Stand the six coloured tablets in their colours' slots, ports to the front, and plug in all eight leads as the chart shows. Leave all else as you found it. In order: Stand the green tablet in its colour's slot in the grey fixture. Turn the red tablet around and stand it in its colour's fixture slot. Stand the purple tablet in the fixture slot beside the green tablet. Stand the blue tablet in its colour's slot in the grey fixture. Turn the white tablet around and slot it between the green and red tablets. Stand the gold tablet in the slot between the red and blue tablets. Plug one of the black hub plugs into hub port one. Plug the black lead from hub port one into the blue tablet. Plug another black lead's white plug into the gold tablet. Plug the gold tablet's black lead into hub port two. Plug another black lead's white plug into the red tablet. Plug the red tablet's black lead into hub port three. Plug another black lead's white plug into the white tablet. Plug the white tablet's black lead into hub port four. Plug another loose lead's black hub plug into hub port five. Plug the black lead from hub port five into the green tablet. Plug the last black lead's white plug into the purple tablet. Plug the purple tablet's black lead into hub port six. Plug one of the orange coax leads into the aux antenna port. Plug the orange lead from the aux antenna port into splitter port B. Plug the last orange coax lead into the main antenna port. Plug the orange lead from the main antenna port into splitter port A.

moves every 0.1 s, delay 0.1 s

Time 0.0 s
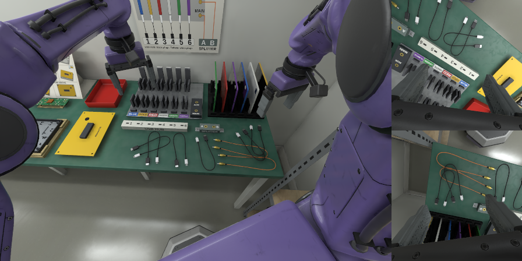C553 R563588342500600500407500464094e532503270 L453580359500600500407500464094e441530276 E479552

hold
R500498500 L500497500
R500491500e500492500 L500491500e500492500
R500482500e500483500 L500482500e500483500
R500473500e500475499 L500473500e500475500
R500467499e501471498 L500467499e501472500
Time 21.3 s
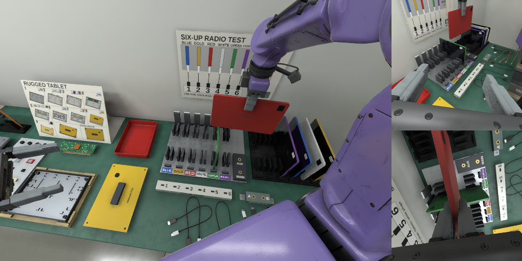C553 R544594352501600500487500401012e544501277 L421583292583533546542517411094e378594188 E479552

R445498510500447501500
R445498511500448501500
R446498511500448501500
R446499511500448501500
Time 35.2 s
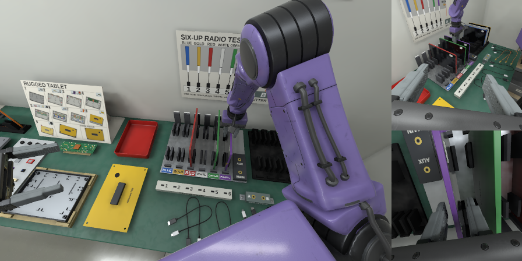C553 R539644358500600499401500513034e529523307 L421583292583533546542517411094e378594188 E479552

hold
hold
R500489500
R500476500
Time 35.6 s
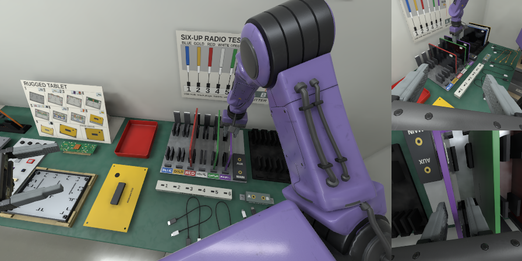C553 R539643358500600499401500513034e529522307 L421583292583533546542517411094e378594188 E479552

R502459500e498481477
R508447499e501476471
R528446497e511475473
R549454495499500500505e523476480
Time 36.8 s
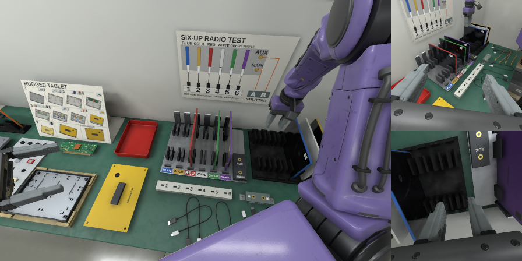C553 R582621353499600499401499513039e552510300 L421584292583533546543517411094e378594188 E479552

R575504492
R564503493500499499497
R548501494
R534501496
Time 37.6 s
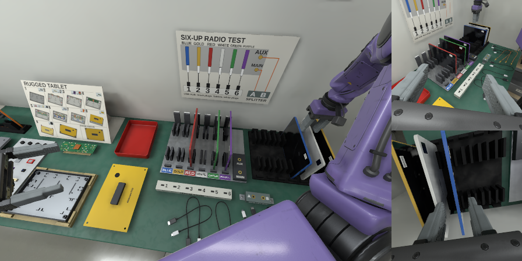C553 R614623349500600499401500512040e571514302 L421584292583533546542517411094e378594188 E479552

hold
hold
R500511499501501499503
R500523499501501499494
R500538498
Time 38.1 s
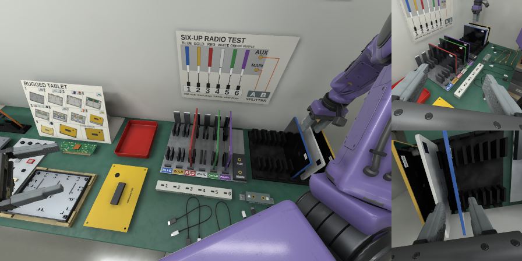C553 R615624349500600500401500513043e572515303 L421584292583533546542517411094e378594188 E479552

R501546499501501500490
R502547499
R502542499
R500532499500500500500
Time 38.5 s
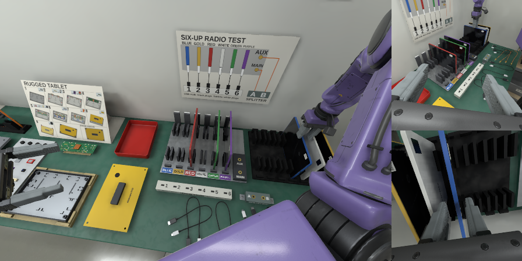C553 R615636349500600500401500514031e575519307 L421584292583533546542517411094e378594188 E479552

R499523499
R499514499
R499507500500500500503
hold
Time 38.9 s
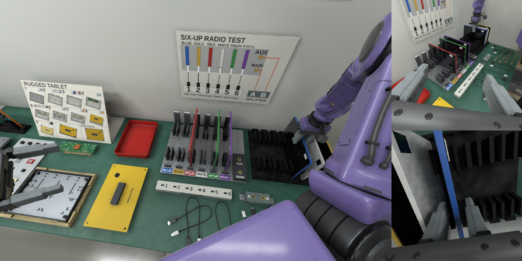C553 R615644349500600500401500514031e578524311 L421584292583533546543517411094e378594188 E479552

R500501500500500500466
R500500500
hold
hold
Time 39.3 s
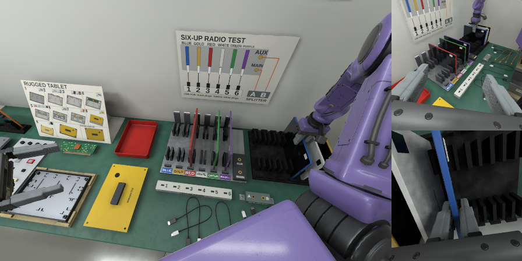C553 R615645349500600500401500514011e579524311 L421584292583533546542517411094e378594188 E479552

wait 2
R500492500
R500483500e491491495
R500468500e486483489
R498455500e481477483
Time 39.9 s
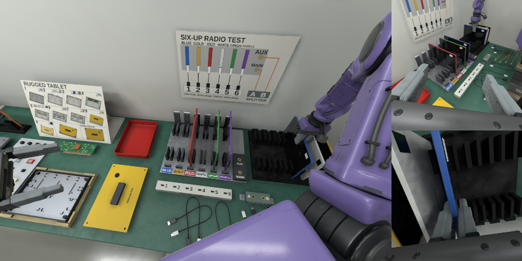C553 R614643348500600500401500513012e578524310 L421583292583533546542517411094e377594188 E479552

R489442501e472470477
R476434501
R458435504
R443442506
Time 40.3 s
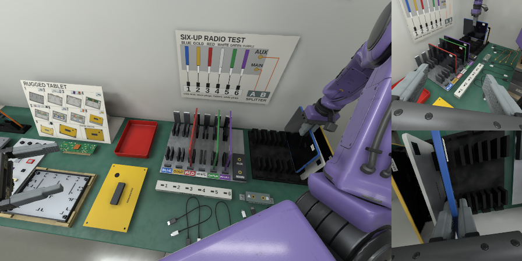C553 R611626349500600500401500514012e570516305 L421583292583533546542517411094e377594188 E479552

R431453507
R424461508
R422466507
R421468506
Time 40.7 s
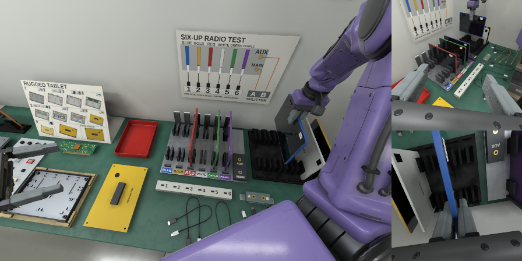C553 R591612351501600500401501514012e556508296 L421583292583533546542517411094e378594188 E479552

R420470505e453494472
R419471505e455497473
R417473507e458501476
R416476509e462503479
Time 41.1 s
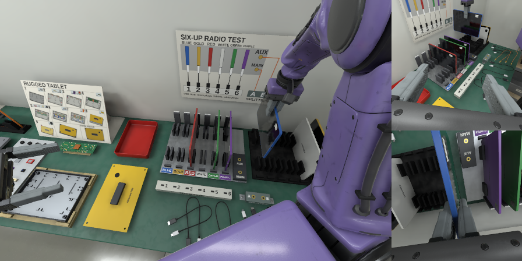C553 R567603354501600500401501514012e541505288 L421583292583533546542517411094e377594188 E479552

R415480510e473503483
R415484509e485501488
R415488508e499498495
R416490508e505499502
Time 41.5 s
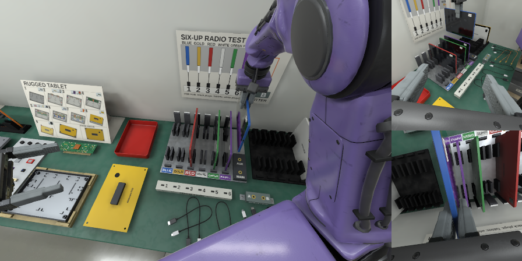C553 R538597357501600499401501514012e531506281 L421583292583533546542517411094e378594188 E479552

R416493509e505502510
R416495511e500507517
R415500511e495511523
R416504510e492515527
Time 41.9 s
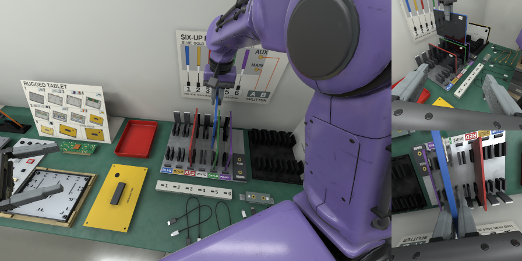C553 R516596360501600500401501514012e531507284 L421583292583533546543517411094e378594188 E479552

R418512509e487520530
R421521508e485526534
R427534508e481533536
R434546508e479539538
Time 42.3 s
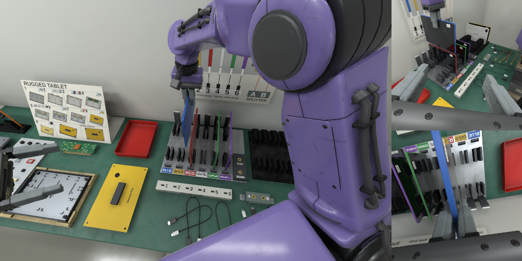C553 R492600363502600500401502514012e528512292 L421583292583533546543517411094e378594188 E479552

R445556507e480541537
R457559506e483541533
R470552503e486535525
R480541501e489527517
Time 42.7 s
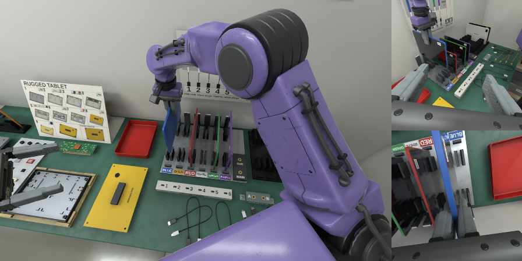C553 R476617365501600500401501514012e522524303 L421584292583533546543517411094e378594188 E479552

R489525500
hold
hold
hold
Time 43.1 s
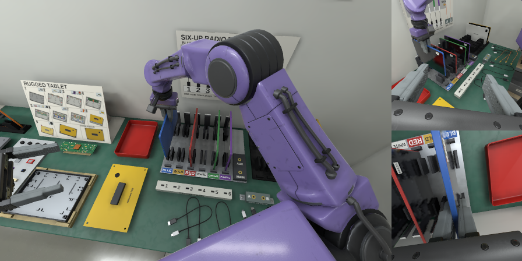C553 R472625366501600500401501514012e519531308 L421584292583533546543517411094e378594188 E479552

hold
R500498499
R500500500
R500509501
R500520504500499501500
R500532504
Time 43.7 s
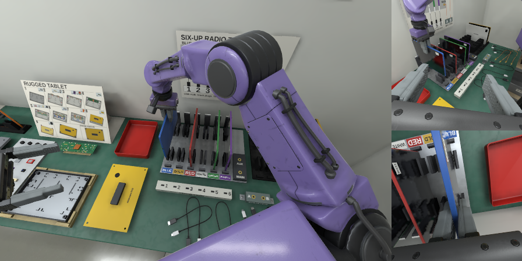C553 R472627366500600500401500514012e518533309 L421584292583533546542517411094e378594188 E479552

R500537504
R500536502
R500530501
R500524500
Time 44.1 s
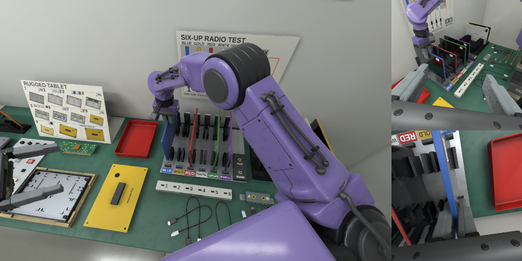C553 R471638367500600500401500513012e516539312 L421584292583533546543517411094e378594188 E479552

R501519500
R501512500
hold
R500501500
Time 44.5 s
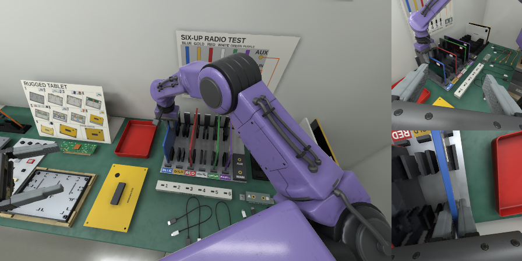C553 R472644367500600500401500513012e516542313 L421584292583533546543517411094e378594188 E479552

hold
hold
hold
R500499500500500500516
R500497500500500500522
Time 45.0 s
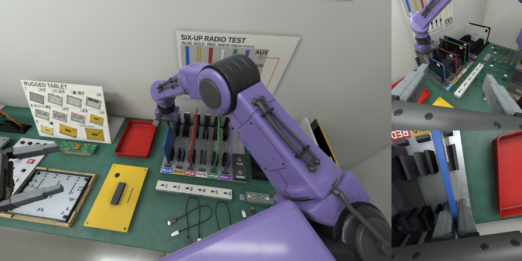C553 R472645367500600500401500513013e516543313 L421584292583533546542517411094e378594188 E479552

R500495499
R500493499
R500494500
R500495500
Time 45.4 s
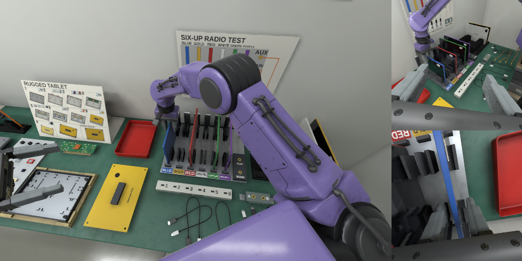C553 R471644367500600500401500513034e516542313 L421584292583533546542517411094e378594188 E479552

hold
hold
hold
R500489500
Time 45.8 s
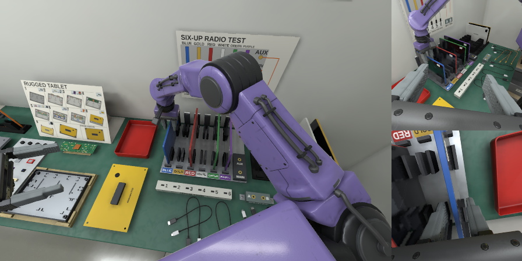C553 R471642367500600500401500513034e516541313 L421584292583533546542517411094e378594188 E479552

R501477500
R503459500500502500500
R509447499500505500500
R527447496500515500500
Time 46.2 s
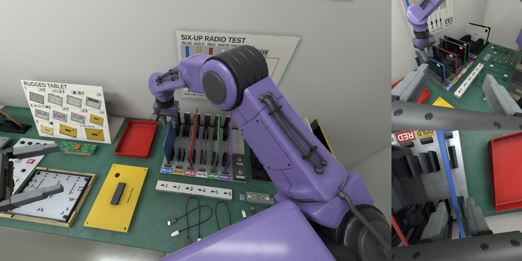C553 R472635367500600500401500514034e517538312 L421584292583533546542517411094e378594188 E479552

R547455493500527500500
R566470491499538499500
R578483490499545500500
R584493489499549499500
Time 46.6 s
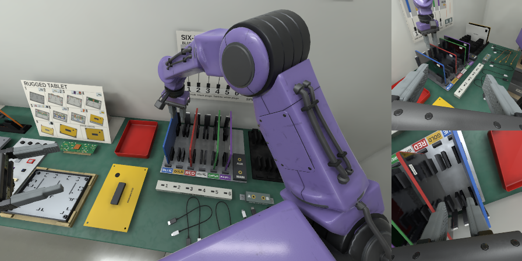C553 R485622366500600500408499540034e523525306 L421584292583533546542517411094e378594188 E479552

R586498489499550500500
R587500488499551499500
R587501489500551499500
R587501489500551499500
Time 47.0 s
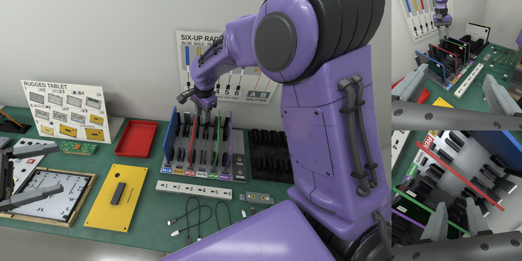C553 R514621362500600500446500584034e533514299 L421584292583533546542517411094e378594188 E479552

R587500489500550499500
R587501488500550499500
R587502488500550499504
R587503488500551499500
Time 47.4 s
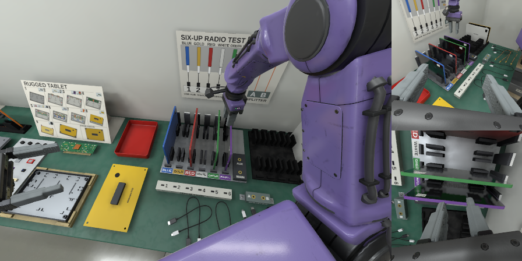C553 R537621359500600500489500599034e537511296 L421584292583533546542517411094e378594188 E479552

R586503488500551499500
R587502489500550499500
R587502489500550499500
R587502489500550499500
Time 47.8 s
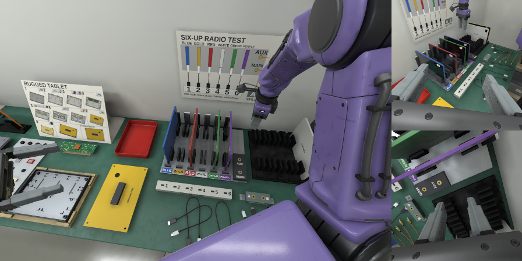C553 R567622355500600500547500588038e545510298 L421584292583533546542517411094e378594188 E479552

R587502488500551499500
R587501488500551499500
R587501489499550499504
R587501490499550499500
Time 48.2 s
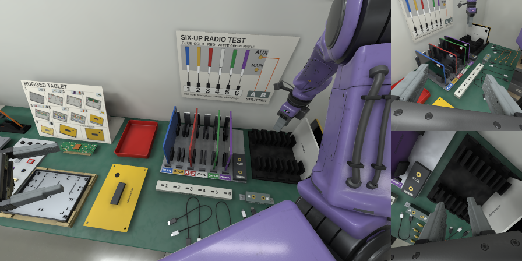C553 R589622352500600500582500557038e551511301 L421584292583533546543517411094e378594188 E479552

R585502489499548499500
R578502489500544499500
R569501489500538498500
R553501491500529498500
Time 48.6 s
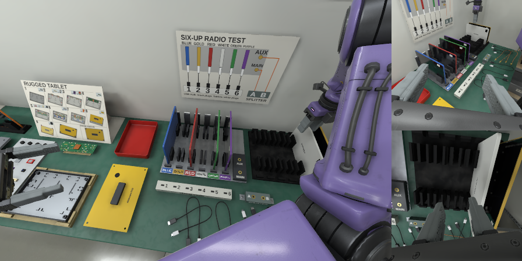C553 R616623348499600499600501506042e563517308 L421584292583533546543517411094e378594188 E479552

R538500494500521499500
R523501497500513499503
hold
R505500500500502499496
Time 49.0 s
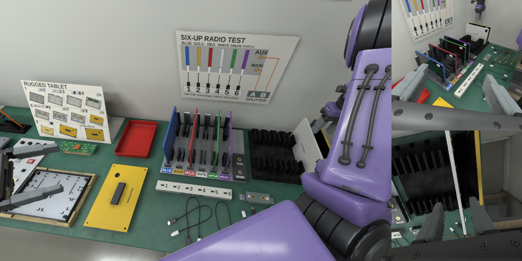C553 R626623347499600499599500488045e568520310 L421584292583533546542517411094e378594188 E479552

hold
hold
hold
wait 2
R500511500
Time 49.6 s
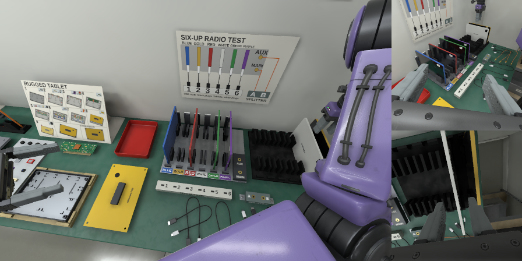C553 R627623347500600499599500487040e568520310 L421584292583533546542517411094e378594188 E479552

R501523500500500500494
R501537499
R500545499501500500493
R499547499
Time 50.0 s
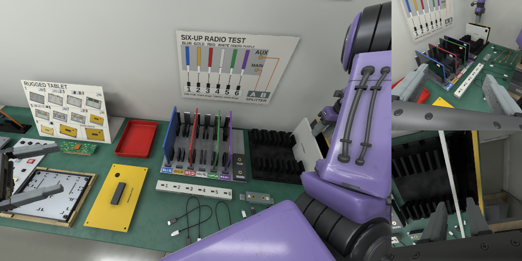C553 R627632347500600499599500487031e571524313 L421584292583533546542517411094e378594188 E479552

R498543500
R499533500
R499523500
R499514500
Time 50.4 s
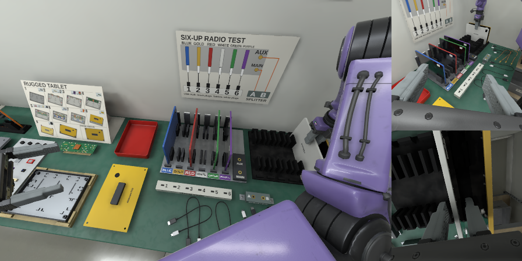C553 R626643347500600500599500487031e575529316 L421584292583533546543517411094e378594188 E479552

R499507500500500500503
hold
R500500500500501500466
hold
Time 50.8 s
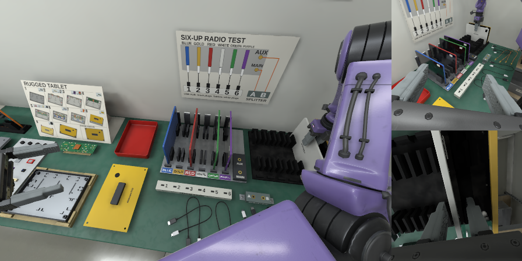C553 R626645347500600500599500487029e575530317 L421584292583533546542517411094e378594188 E479552

hold
hold
R500500500500500500500
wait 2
R500492500
R501483500
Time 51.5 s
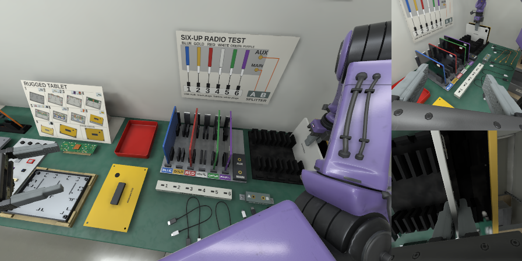C553 R626645347500600500599500486012e575530317 L421584292583533546542517411094e378594188 E479552

R501466500
R500451500
R499436500
R498424500500498500500
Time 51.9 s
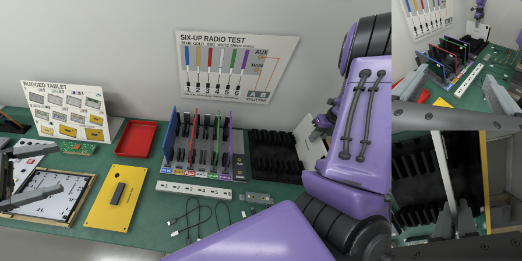C553 R626636347500600500599500487012e573526315 L421583292583533546542517411094e377594188 E479552

R494417500500496500500
R490415501500492500500
R481416500501485500500
R471420500501477500500e466472465
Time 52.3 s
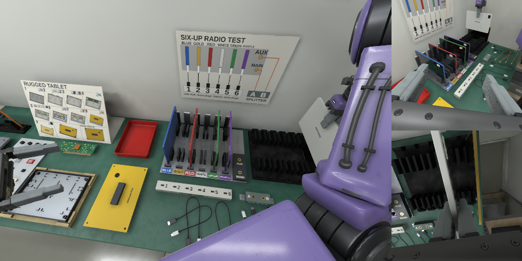C553 R624612347499600499600501491012e566516307 L421584292583533546542517411094e377594188 E479552

R457432498501467500500e459476466
R444448498500458500500
R435467498500451499500e453486470
R431483499500447500500e456490471
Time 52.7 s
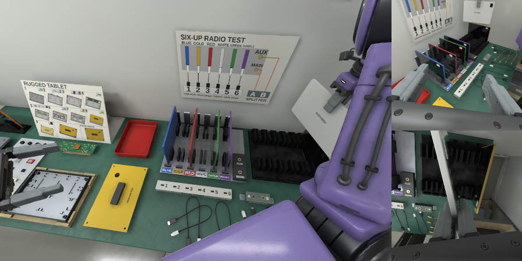C553 R612592347500600500597500526012e554508297 L421583292583533546542517411094e377594188 E479552

R430493499500446500500
R431497499499446500500
R431498501499446500500
R431499502500446500500
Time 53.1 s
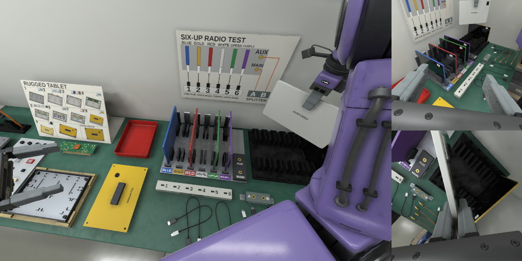C553 R591589347500600500568500574012e542505287 L421583292583533546542517411094e378594188 E479552

R430499504500446501500
R429500506500446501500
R429500508500445500500e497495482
R429499510500445500500e500496486
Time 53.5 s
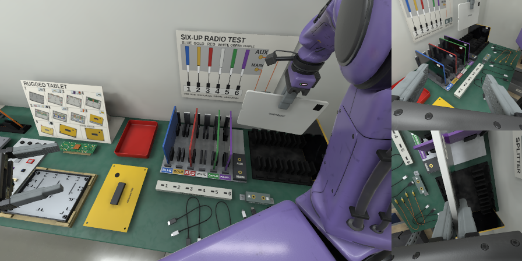C553 R567590349500600500510500599012e536503278 L421583292583533546542517411094e378594188 E479552

R429499512500445500500
R430499513500446501500
R430499513500446501500
R430499513500446501500
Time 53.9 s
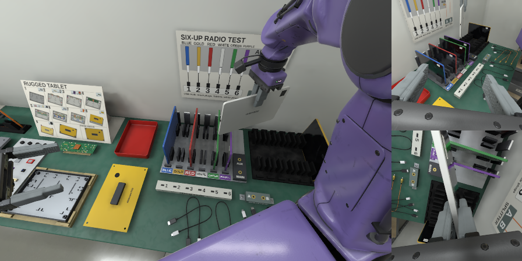C553 R546590353501600500454501589012e536503276 L421583292583533546542517411094e378594188 E479552

R430501513500445501500
R431505513500446501500
R435520512500448501500
R442537511500453501500
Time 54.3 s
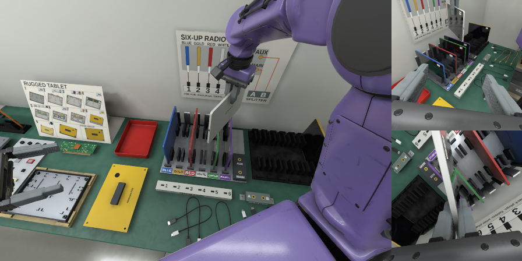C553 R528591357501600500417501556012e536503279 L421583292583533546543517411094e378594188 E479552

R453556508500462501500
R465567506500473501500
R478570503500483501500
R488566501500490501500
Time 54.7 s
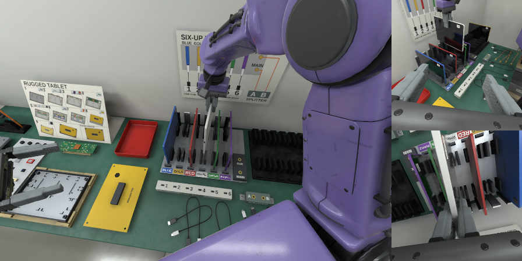C553 R514610360501600500402500518012e532510291 L421583292583533546543517411094e378594188 E479552

R495551500
R498535499
R499518499
hold
